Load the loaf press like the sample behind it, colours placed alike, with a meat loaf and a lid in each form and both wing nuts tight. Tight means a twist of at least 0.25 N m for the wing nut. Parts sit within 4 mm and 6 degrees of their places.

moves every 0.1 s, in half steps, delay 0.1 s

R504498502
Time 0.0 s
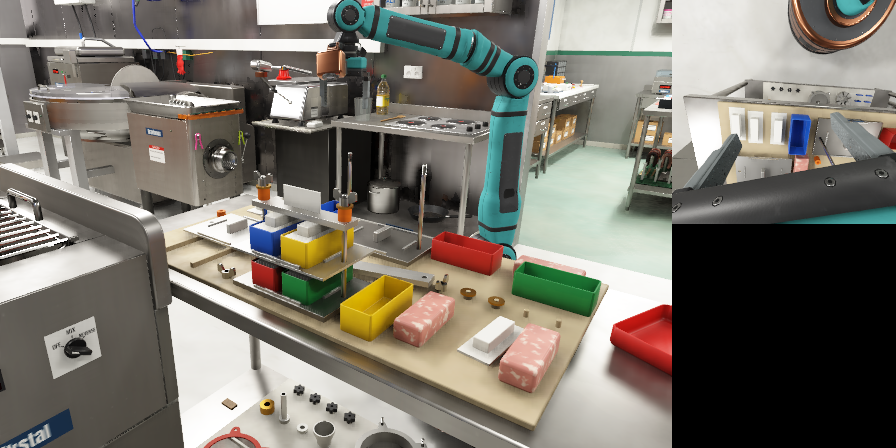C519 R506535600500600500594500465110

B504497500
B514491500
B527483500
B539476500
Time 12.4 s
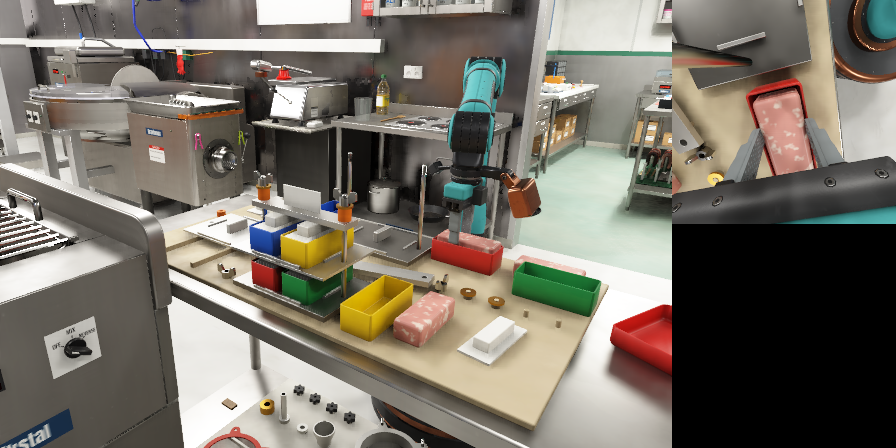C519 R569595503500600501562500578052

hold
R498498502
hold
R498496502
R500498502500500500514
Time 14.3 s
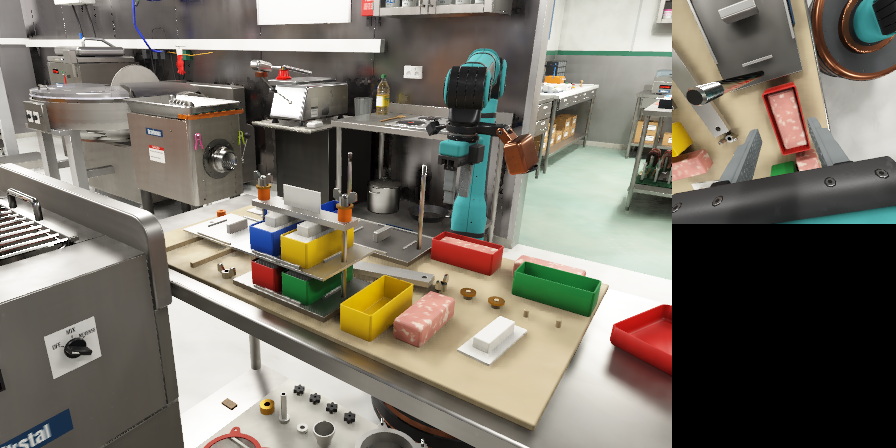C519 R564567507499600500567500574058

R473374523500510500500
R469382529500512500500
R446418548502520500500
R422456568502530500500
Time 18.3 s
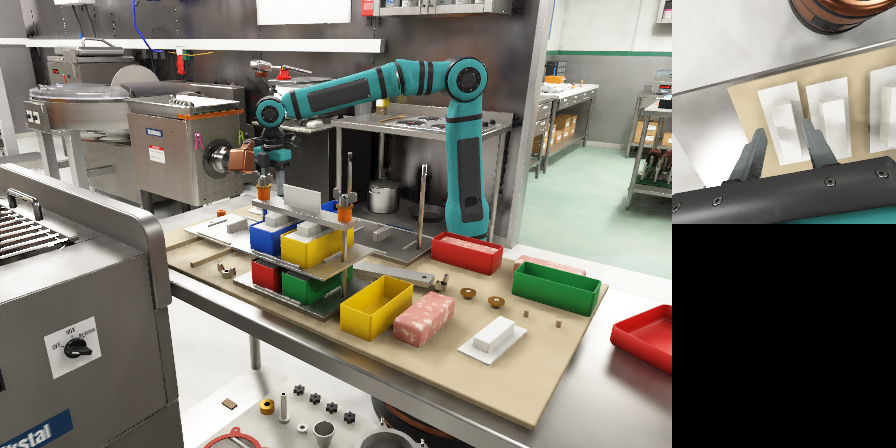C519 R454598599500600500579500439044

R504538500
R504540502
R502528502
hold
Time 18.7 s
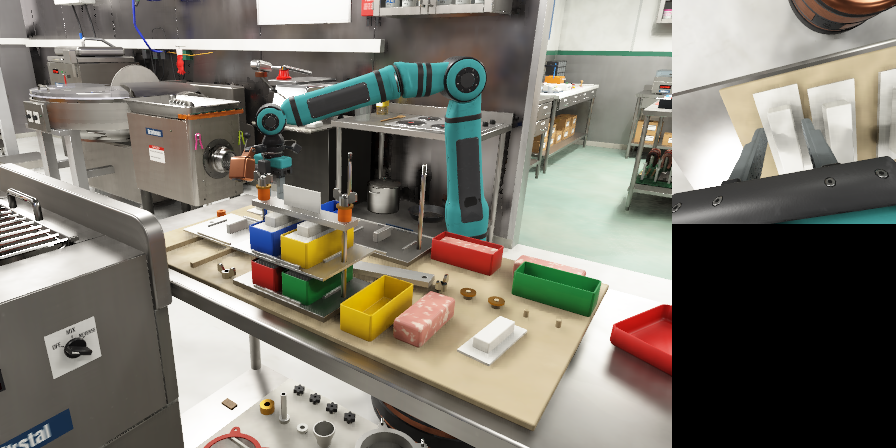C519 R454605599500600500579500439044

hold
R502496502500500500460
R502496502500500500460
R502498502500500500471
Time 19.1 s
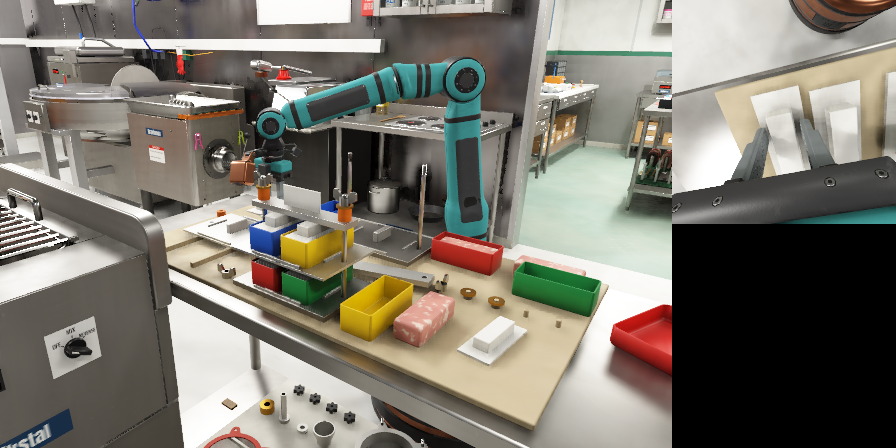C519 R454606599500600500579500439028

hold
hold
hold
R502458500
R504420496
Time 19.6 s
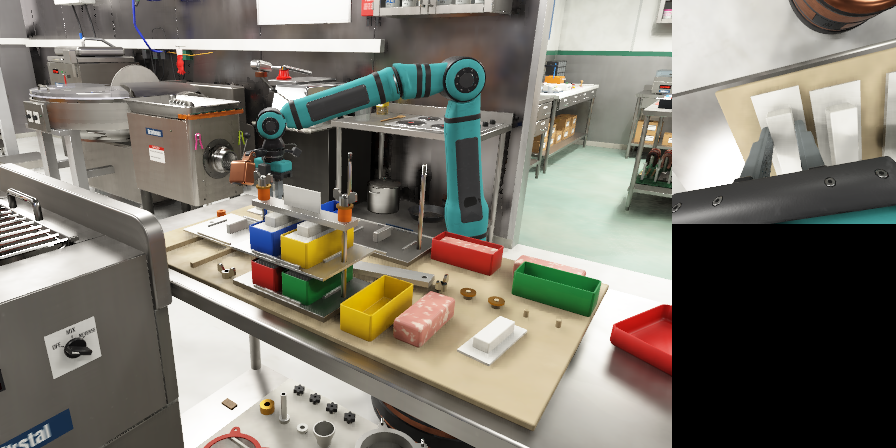C519 R454604599500600500579500439027

R520390487500494502500
R539388473500486502500
R555396458500478500500
R566404448500476498500
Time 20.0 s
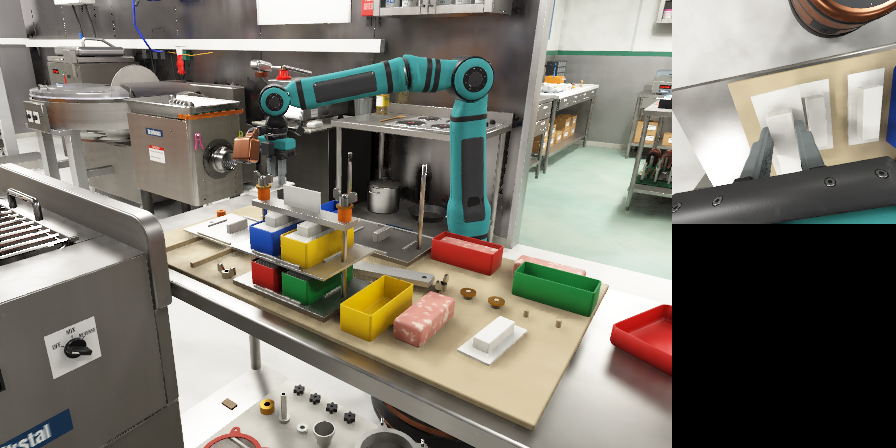C519 R458587596499600500582501443027

R572410444500474498500
R576412444500472500500
R578414442498472500500
R578416442498472500500
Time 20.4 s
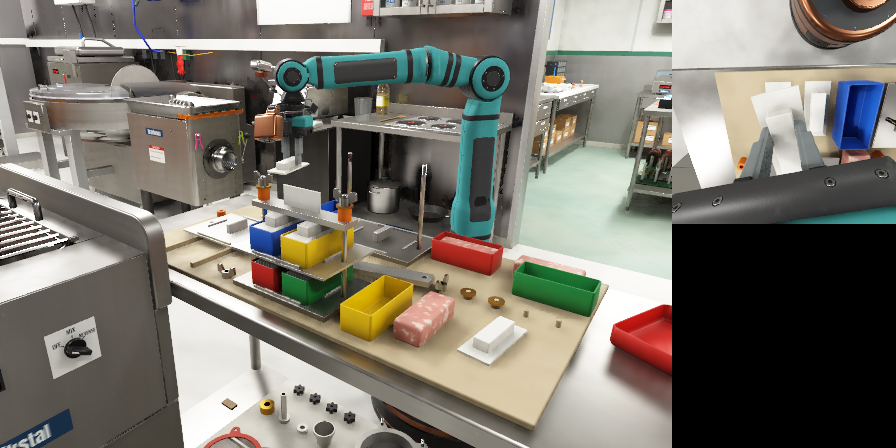C519 R473569584499600501592501460027

R578416442498472498500
R580418440500472498500
R582416441500472498500
R582418443500470500500
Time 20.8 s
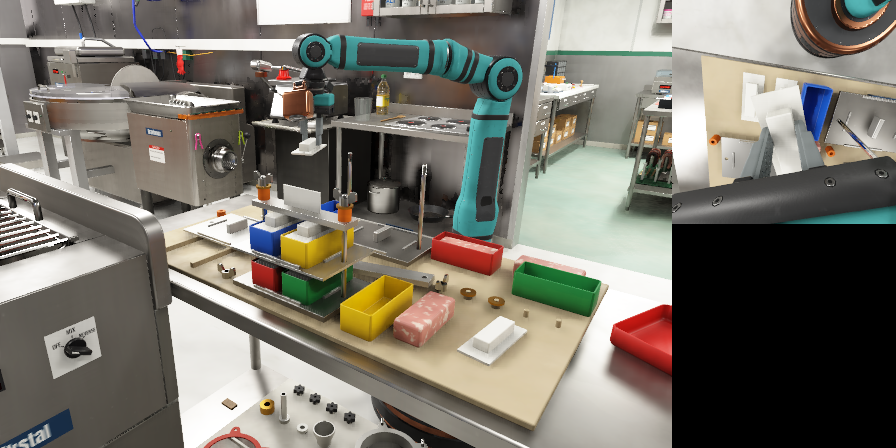C519 R487553573500600501597501477027

R584428441498470500500
R586442439498468498500
R592466433498466498500
R596482429498464498500
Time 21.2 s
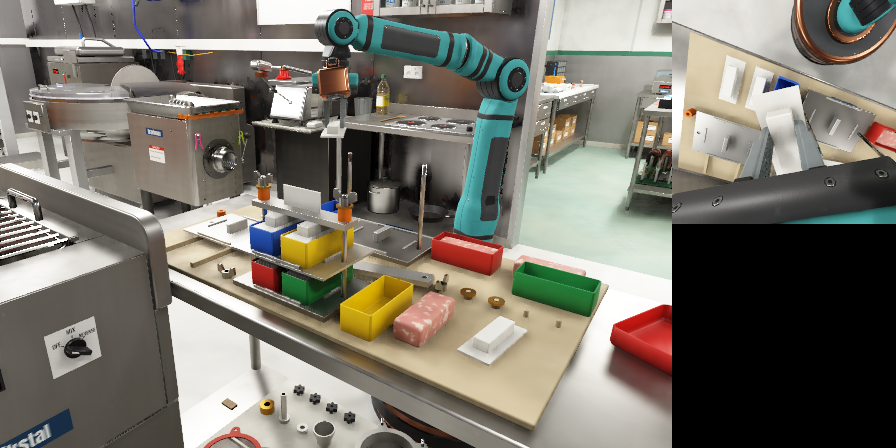C519 R503542562499600500600501498027

R602496427498464498500
R604500427498462498500
R604504427500462500500
R604502423498462500500
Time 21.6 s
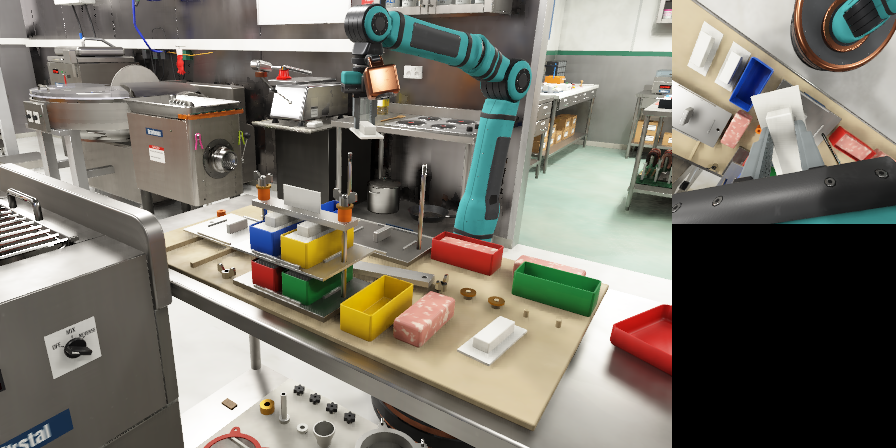C519 R522542548499600501598500522027

R603500421498462498500
R603498421498462498500
R600498423498462498500
R600504425498464498500
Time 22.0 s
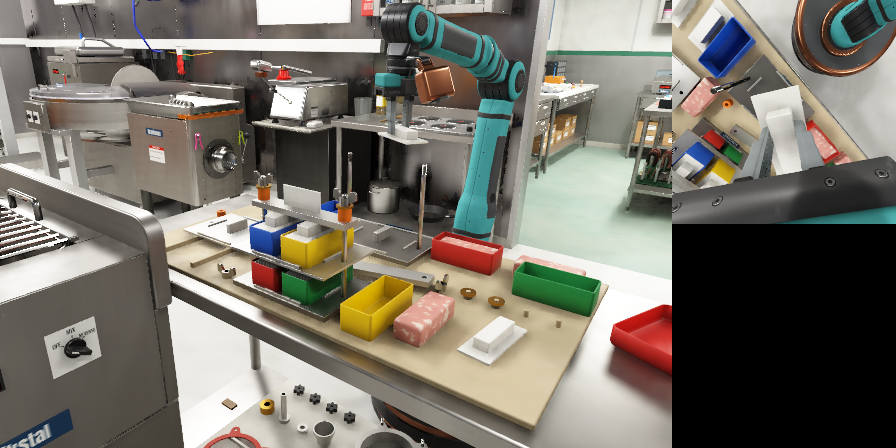C519 R538542536499600501591501542027

R594518429498466498500
R588536435500468498500
R576564444498472498500
R565588454498476498500
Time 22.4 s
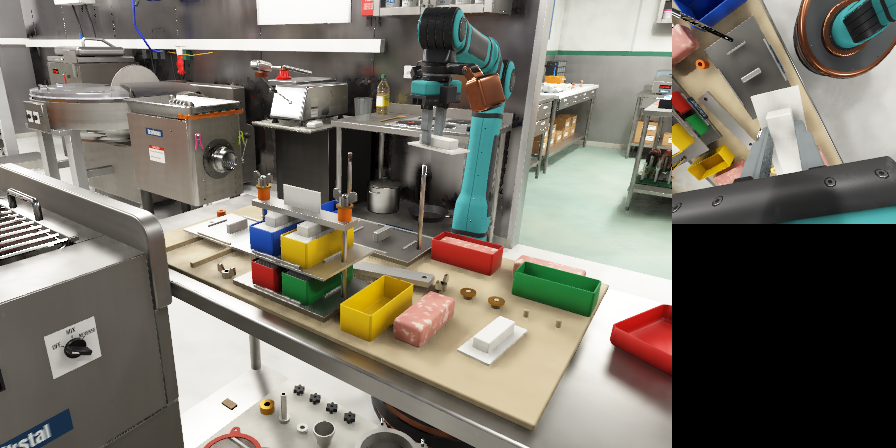C519 R557548522499600501578500562027

R557604460498480498500
R555610462500482498500
R549612466500482498500
R545614469498482498500
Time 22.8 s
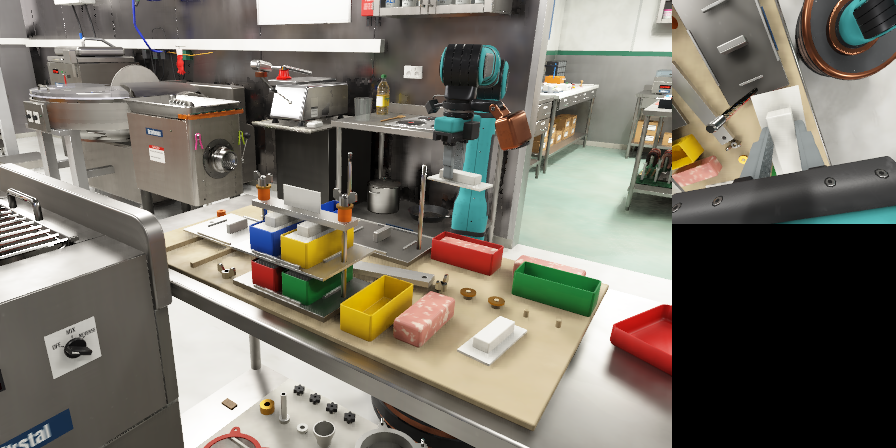C519 R567568514500600501570500572027

R541614471498484500500
R537608473498486500500
R527574481
R512534492
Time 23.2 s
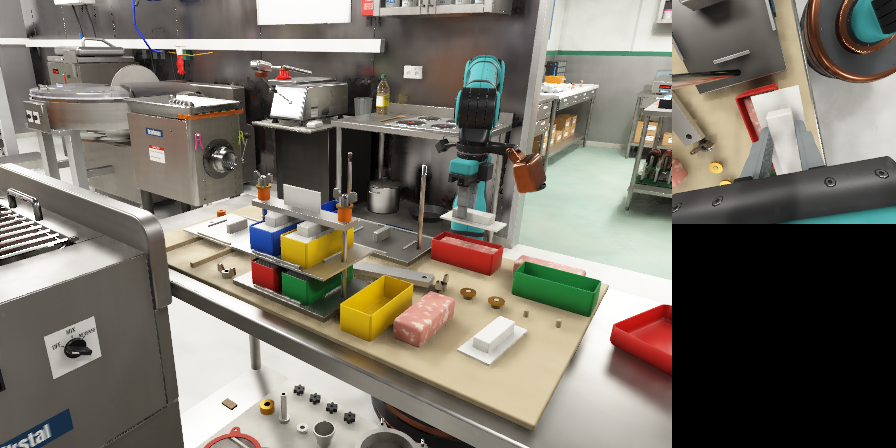C519 R574587509499600500563500578027

hold
hold
R500500502
hold
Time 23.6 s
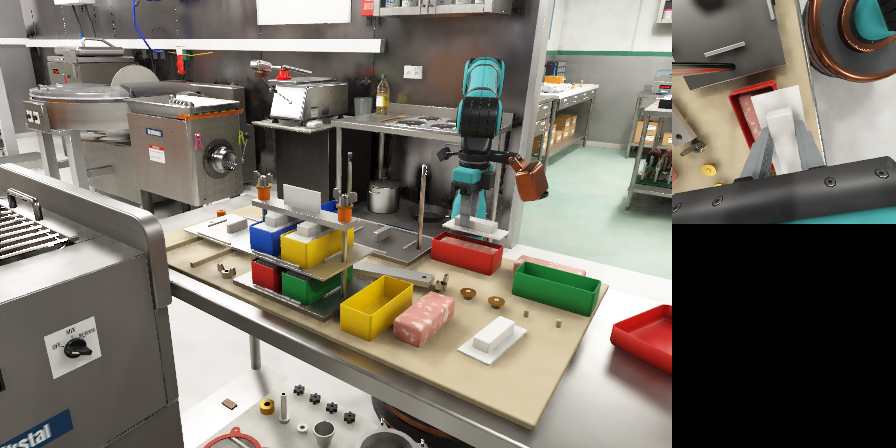C519 R574588509500600500563500578027

hold
R500498502
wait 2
R479508479500498500500
R461518459
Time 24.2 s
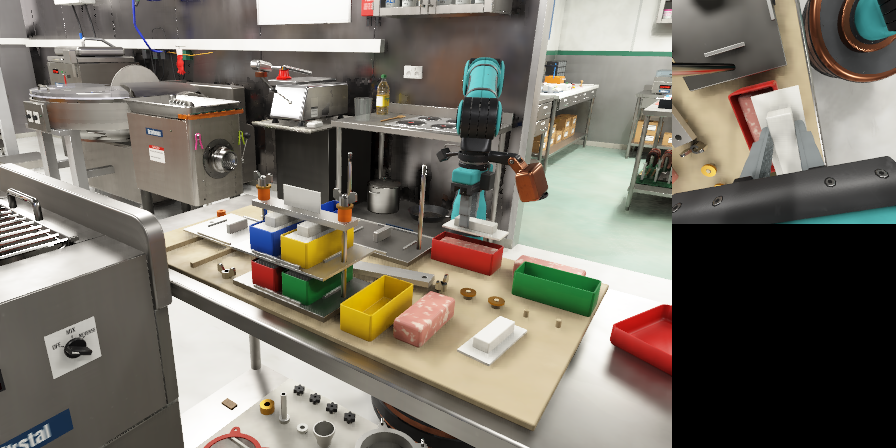C519 R573589509500600500563500578027

R463524461
R483520481500500500500
R498518500
R502520502
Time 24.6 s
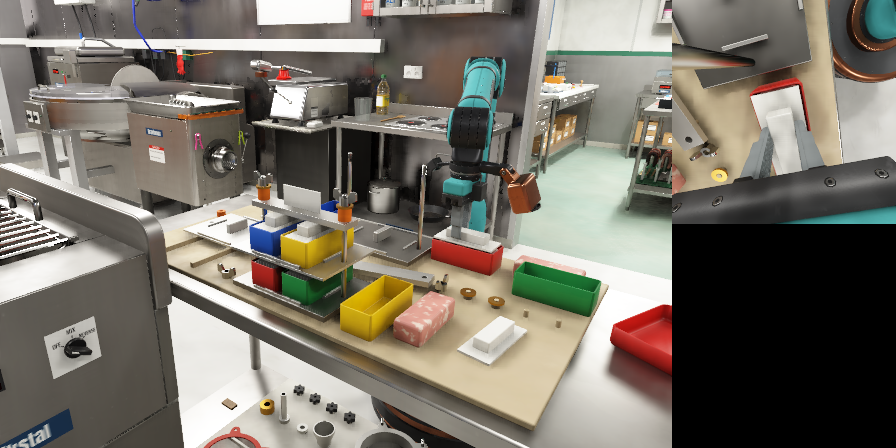C519 R568594503500600500562500578027

R502516500
hold
hold
R500498502
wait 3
R502498502500500500540
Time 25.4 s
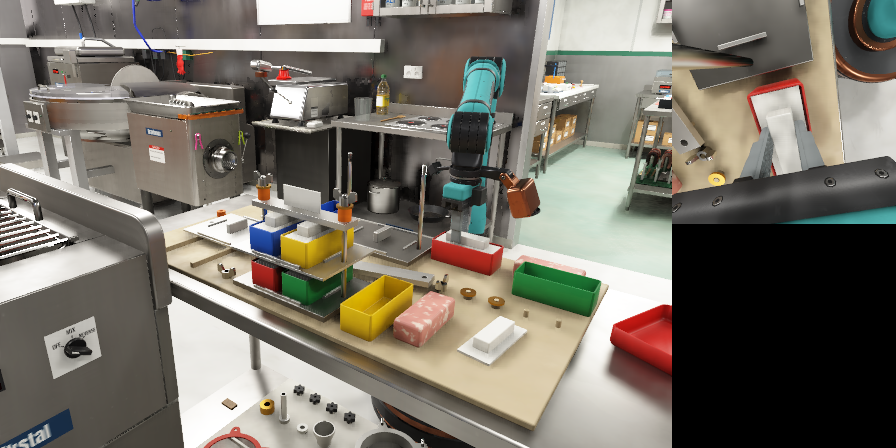C519 R568595503500600500562500578027

R502498502500500500540
R500498502500500500533
R500498502
hold
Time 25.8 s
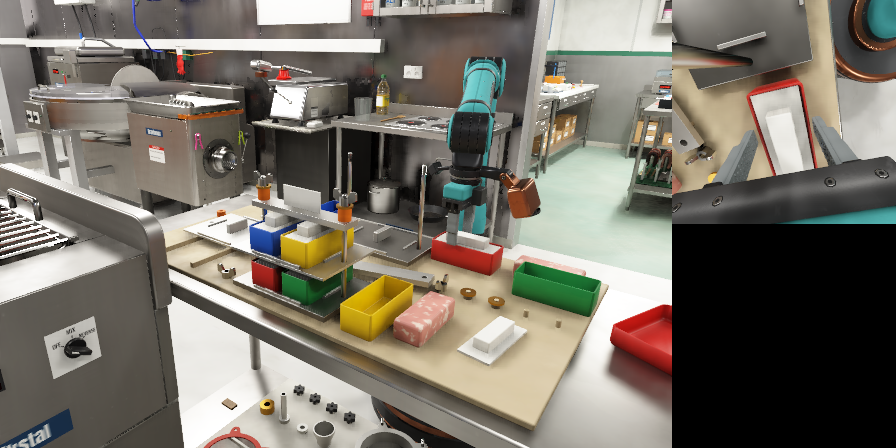C519 R568595503500600500562500578073

R490498512
R477498523
R477508523
R488520514
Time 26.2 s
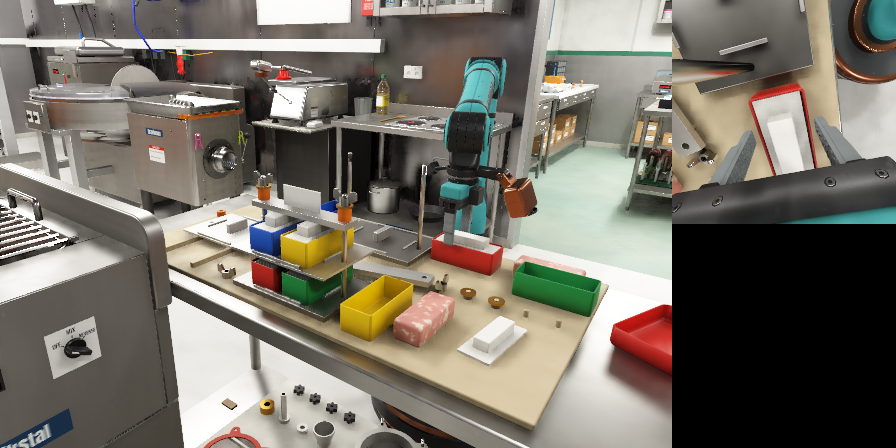C519 R566595505500600500562500578073

R498528504
R500526500
hold
R502506502
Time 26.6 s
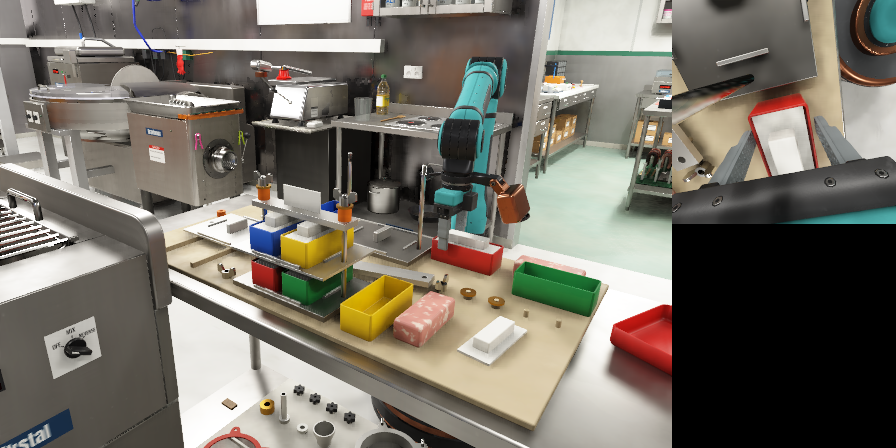C519 R565600506500600500562500578073

hold
R500498502500500500460
R500498502500500500460
R500498502500500500460
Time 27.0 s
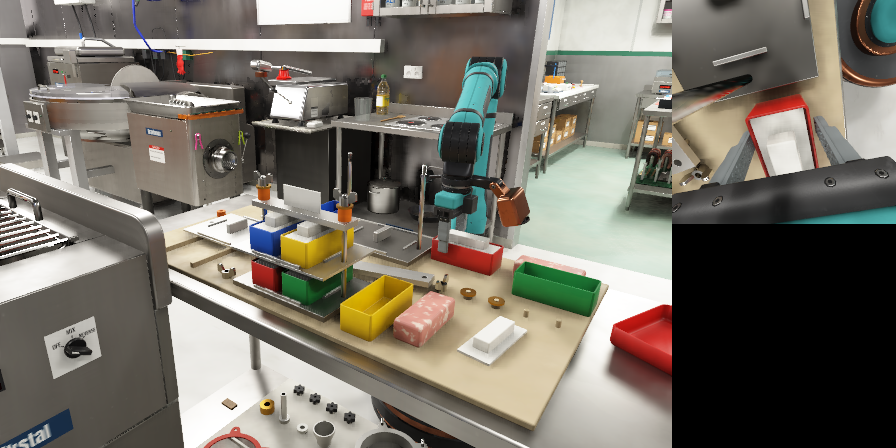C519 R565601506500600500562500578064

R500498502500500500490
R500498502500500500490
R500498502500500500490
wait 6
R500496502
hold
hold
R502454502
R502410500
R502376500
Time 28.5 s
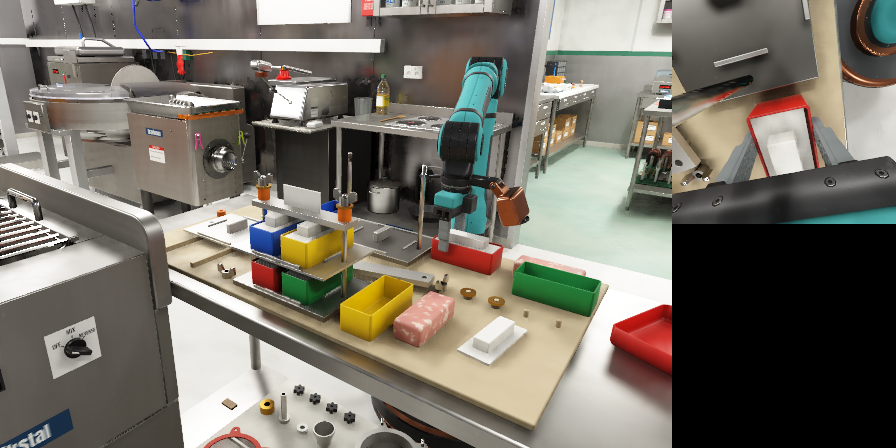C519 R565597506500600501562499578063

R500368500
R500372502
R500376504
R500378504
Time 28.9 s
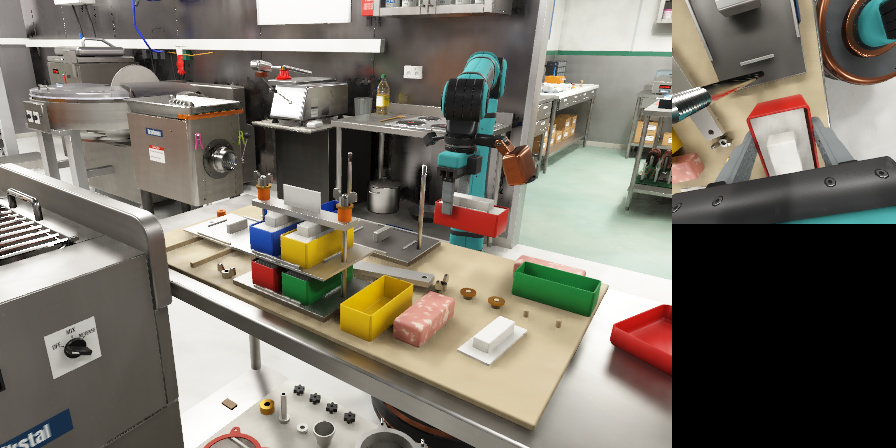C519 R565573506500600500562500578063

R500376502
R500374502
R500378502498504500500
R490400514498516500500
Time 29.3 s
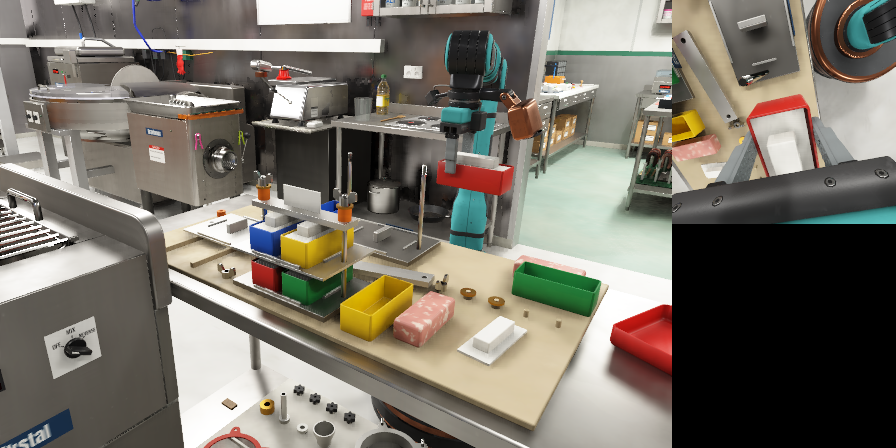C519 R565551506500600501562500578063

R477426525500530500500
R467454535500540500500
R463472535500544500500
R463484535500544500500
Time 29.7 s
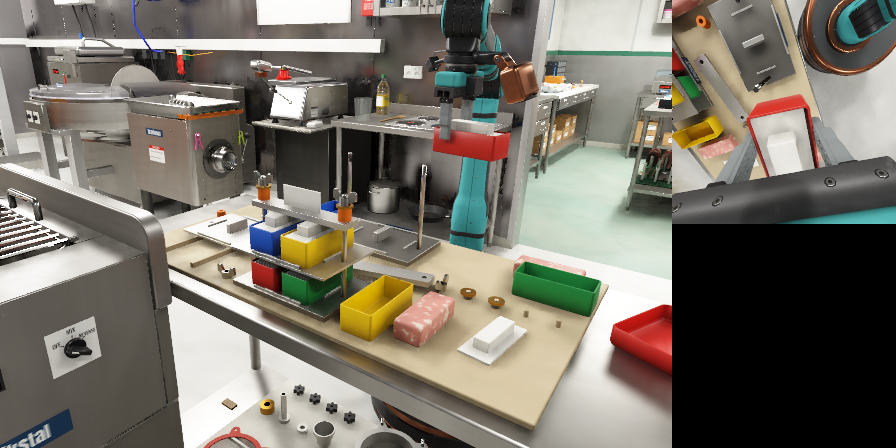C519 R560539511500600500576500565063

R463490535500544500500
R463492535498544500500
R463494537498544500500
R463494537498544500500
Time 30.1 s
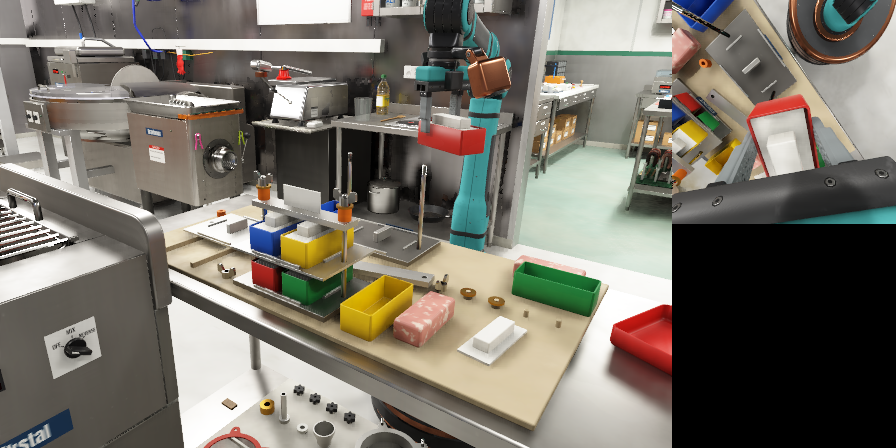C519 R553537517500600500592500540063

R463496537500544500500
R463496535500542500500
R463498535500542502500
R463498537500544502500
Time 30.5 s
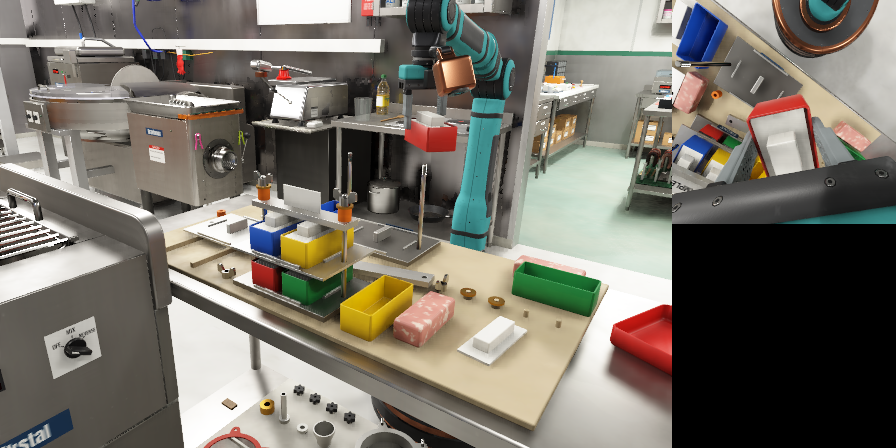C519 R546537523501600500599499513063

R463500537500544502500
R463510537498544500500
R463526537498542500500
R463554537498542502500
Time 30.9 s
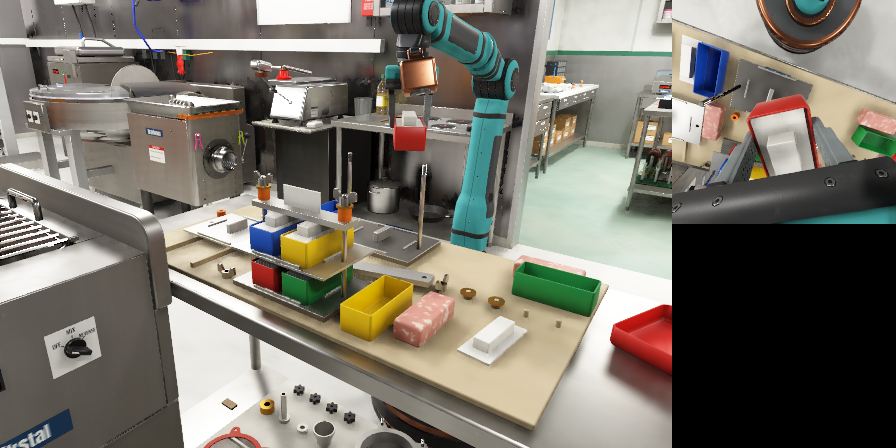C519 R539539530501600500599499484063

R465580539500544502500
R465598537500544502500
R465606533500542502500
R465612529500540502500
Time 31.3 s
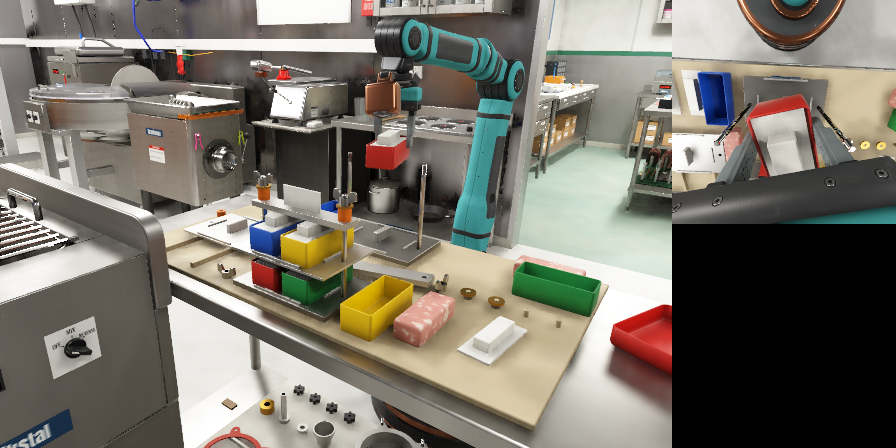C519 R531555536500600500590500456063

R469614527498534502500
R479604519498522502500
R492590510
R500580502
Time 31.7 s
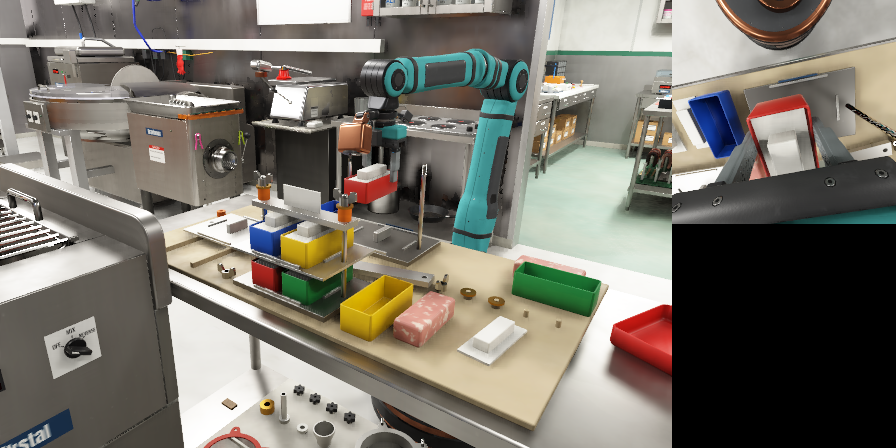C519 R526576541500600500580500439063

R504574500
R504548500
hold
hold
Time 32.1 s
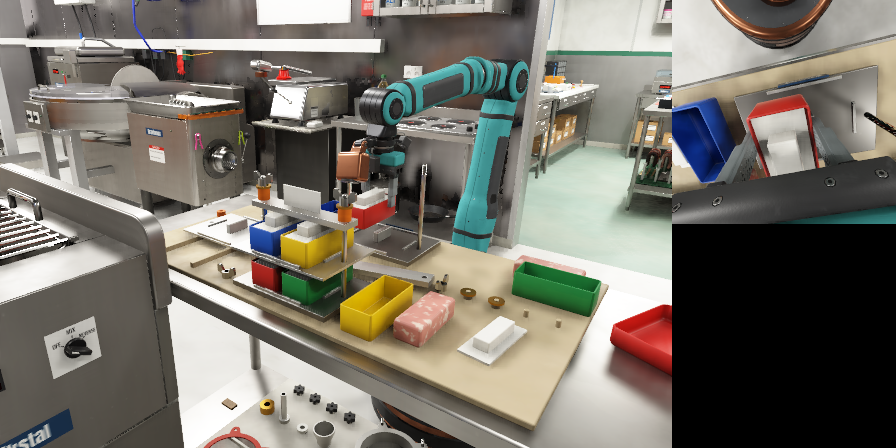C519 R526588540500600501580500439063

R502496502
hold
hold
hold
R498500502496502502500
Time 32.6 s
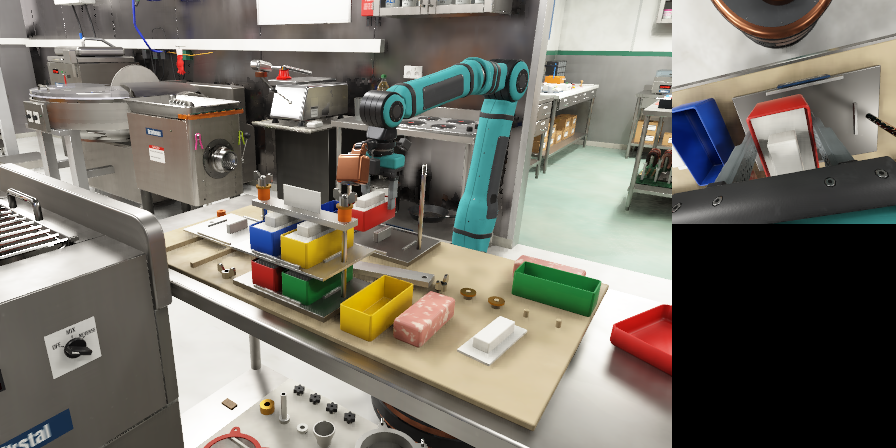C519 R526588540500600500580500440063

R494506502494502504500
R496518502494502506500
R500528502494500504500
R504530502
